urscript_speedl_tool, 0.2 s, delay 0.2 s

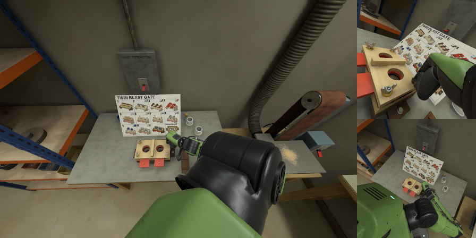R -65 688 357, -31 94 18, -62 -34 71, 0, tips 21 44 80, 18 46 124, 6 43 75, -10 40 66. Base. Head -49 52. Camera 778, 0 78 62, 100 0 0

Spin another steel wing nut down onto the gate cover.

speedl(in_tool([-0.006, -0.008, -0.006, 0.00, 0.00, 0.00]), a=5)
rq_move(255)
set_thumb([0.000, 0.000, 0.000])
set_index([0.001, 0.006, 0.000])
set_middle([0.000, 0.000, 0.000])
set_ring([0.000, 0.000, 0.000])
set_base([0.000, 0.000, 0.00])
set_head([0.00, 0.00])
